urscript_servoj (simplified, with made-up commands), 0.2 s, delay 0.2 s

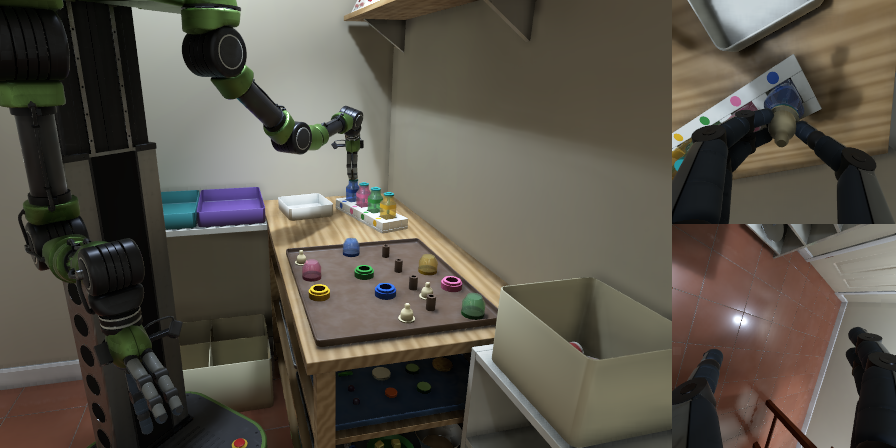R joints 14 -11 117 0 -103 0, 470 -319 856, 66 -17 -73, 71 -18 68, 126, tips 0 -75 146, 12 74 147, -12 74 147. L joints 88 44 58 -16 -67 -151, 84 914 950, 4 -1 -100, -41 91 -3, 20, tips 0 19 145, 12 -19 146, -12 -18 147. Torso joints 644. Base. Camera 994 -642 1350, -51 80 -32, 84 54 0
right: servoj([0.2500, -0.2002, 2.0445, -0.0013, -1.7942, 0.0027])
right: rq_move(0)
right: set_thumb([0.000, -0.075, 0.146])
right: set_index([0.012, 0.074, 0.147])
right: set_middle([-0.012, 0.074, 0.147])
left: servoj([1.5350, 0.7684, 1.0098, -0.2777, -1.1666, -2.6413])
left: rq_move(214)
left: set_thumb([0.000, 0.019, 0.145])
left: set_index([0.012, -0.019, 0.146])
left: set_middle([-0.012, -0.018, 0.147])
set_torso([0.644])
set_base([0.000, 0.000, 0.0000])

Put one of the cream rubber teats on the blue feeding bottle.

left: servoj([1.5345, 0.7681, 1.0008, -0.2792, -1.1566, -2.6376])
left: rq_move(244)
left: set_thumb([0.000, 0.011, 0.142])
left: set_index([0.012, -0.012, 0.144])
left: set_middle([-0.012, -0.009, 0.144])
set_base([0.000, 0.000, -0.0004])
